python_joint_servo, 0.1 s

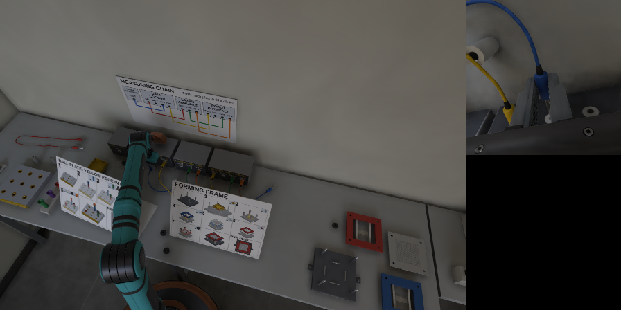R joints -6 10 94 0 76 22, 752 70 56, 0 0 -100, 28 96 0, 14. Base. Camera -17 -307 1268, 57 -3 -82, -3 -100 1
arm.servo_j([-0.100, 0.174, 1.633, 0.001, 1.328, 0.388])
arm.gripper.move(0.014)
base.move(0.000, 0.000, 0.000)

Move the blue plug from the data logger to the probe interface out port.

arm.servo_j([-0.108, 0.157, 1.635, 0.001, 1.344, 0.396])
arm.gripper.move(0.000)
